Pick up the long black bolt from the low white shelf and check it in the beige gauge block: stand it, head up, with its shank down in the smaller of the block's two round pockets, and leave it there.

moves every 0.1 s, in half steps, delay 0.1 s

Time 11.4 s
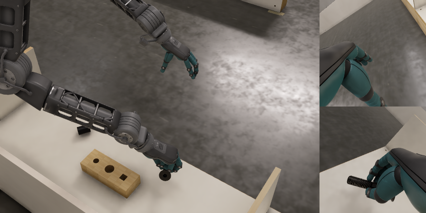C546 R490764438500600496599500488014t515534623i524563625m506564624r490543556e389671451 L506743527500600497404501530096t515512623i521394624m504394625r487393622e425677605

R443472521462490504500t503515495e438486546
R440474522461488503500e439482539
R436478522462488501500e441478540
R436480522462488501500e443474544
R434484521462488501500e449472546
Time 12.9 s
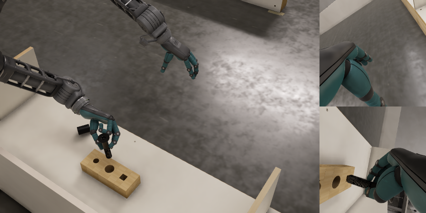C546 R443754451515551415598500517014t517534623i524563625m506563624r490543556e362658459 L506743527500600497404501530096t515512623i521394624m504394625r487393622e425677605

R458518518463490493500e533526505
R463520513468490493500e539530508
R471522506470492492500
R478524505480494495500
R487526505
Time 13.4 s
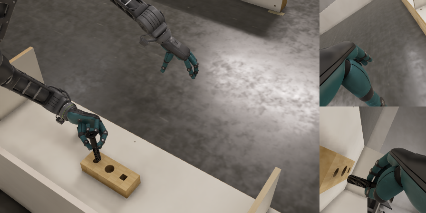C546 R433759454526521406596500527014t517534623i524563625m506563624r490543556e372666462 L506743527500600497404501530096t515512623i521394624m504394625r487393622e425677605

R492518503
Rt499515495i499493499
hold
hold
hold
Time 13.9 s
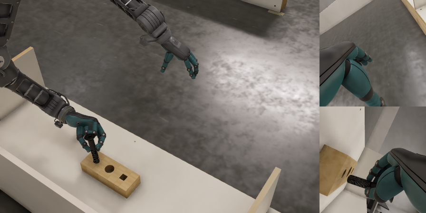C546 R432761455526521406596500527014t517534623i524563626m506563624r490543556e374667464 L506743527500600497404501530096t515512623i521394624m504394625r487393622e425677605

R500502504499500502500
R498504508499502506500
R497504510498502508500
R497504510498502508500
R497506510496500505500
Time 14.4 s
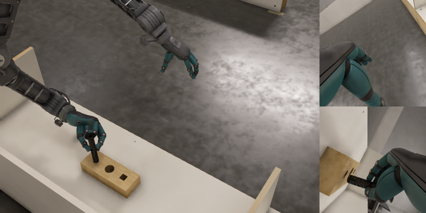C546 R431762456525521405596505526014t517534623i524563626m506563624r490543556e374667465 L506743527500600497404501530096t515512623i521394624m504394625r487393622e425677605

R498506508
R499506506498500499500
R499506506
R497504505
R497502505
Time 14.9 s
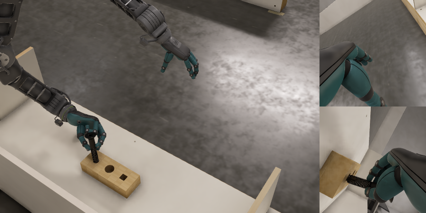C546 R431764458524520405596506526014t517534623i524563626m506563624r490543556e376668467 L507743527500600497404501530096t515512623i521394624m504394625r487393622e425677605

R497500505
R499500506t498515494i499493497m500494498
hold
R500500500504500502500
R499498497510500503500
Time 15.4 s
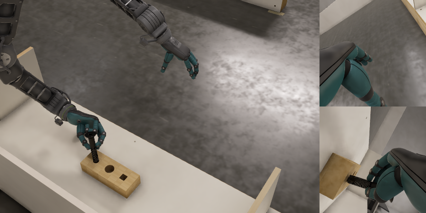C546 R431764459524520405596506526014t516534623i524563625m507563625r490543556e377669469 L507743527500600497404501530096t515512623i521394624m504394625r487393622e425677605

R499498493513500504500
R500498491515500505500
R502498492516500503500
R502498492518500504500
R502496492517500506500
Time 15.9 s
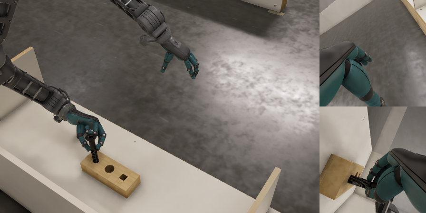C546 R431764458523533408596506526014t516535623i524563625m507563625r490543556e372666463 L507743527500600497404501530096t515512623i521394624m504394625r487393622e425677605

R501496489515500505500
R501498489516500503500
R503500490516500503500
R503500490513500504500
R502504492510498503500t500514495m499492497
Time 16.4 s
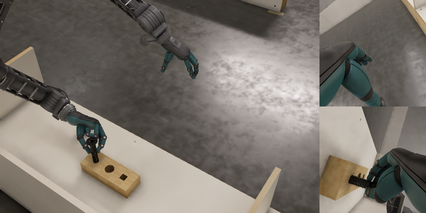C546 R432765455521547414596506527013t516535623i524563625m507564625r490543556e367661457 L507743527500600497404501530096t515512623i521394624m504394625r487393622e425677605

R501508494
R501510498502500501500
R500510500
R500510500
R500510500
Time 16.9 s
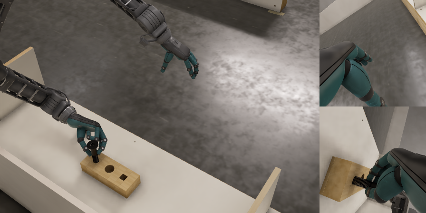C546 R432767455521550416596506528013t516535623i524563625m506563625r490543556e367661455 L507743527500600497404501530096t515512623i521394624m504394625r487393622e425677605

R501510498
R501510498
R500510500
R500510500
R501510498
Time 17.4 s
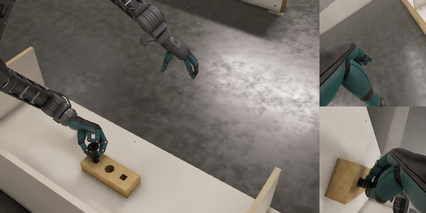C546 R432770455521550416596506528013t516535623i524563625m506563625r490543556e369663456 L506743527500600497404501530096t515512623i521394624m504394625r487393622e425677605

R501510498
R501510498
R501510498
R501510498
R501512498
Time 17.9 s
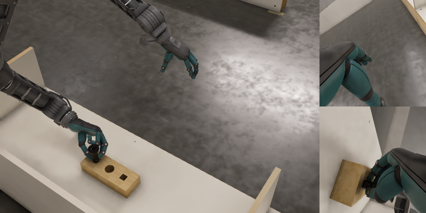C546 R432773455521550416596506528013t516535623i524563625m506563625r490543556e372665457 L506743527500600497404501530096t515512623i521394624m504394625r487393622e425677605

R501498498
Ri499495499
hold
hold
hold
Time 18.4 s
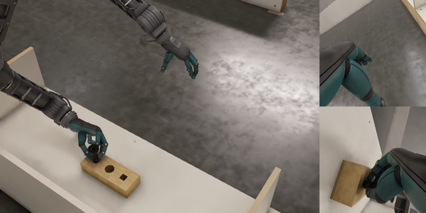C546 R432773455521550416596506528014t515534623i523563625m506563625r490543556e372665457 L506743527500600497404501530096t515512623i521394624m504394625r487393622e425677605

hold
Rt501511496i499495499m500494497
Rt500504499i500498500m500498499
Rt500499500i500501500m500501500
Rt500497500i500503500m500503500
Rt500496500i500505500m500504500
hold
Ri500501500
hold
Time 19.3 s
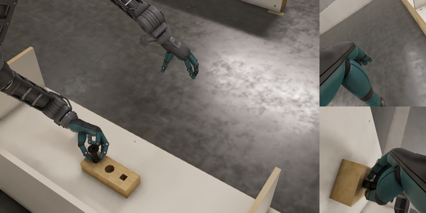C546 R432773454521550416596506528023t515530623i523568625m506568625r490543556e372665457 L507743527500600497404501530096t515512623i521394624m504394625r487393622e425677605

Rt500493500i500504500m500505500r500499502
R497498507t500489501i500508500m500508500r500499505
R495496515t500492501i500506500m500505500r500497506
R491488531t500488501i500510500m500509500r500498506
R487478545498500499500t500494500i500505500m500505500r500499505
R486464553490500497500t500489500i500510500m500510500
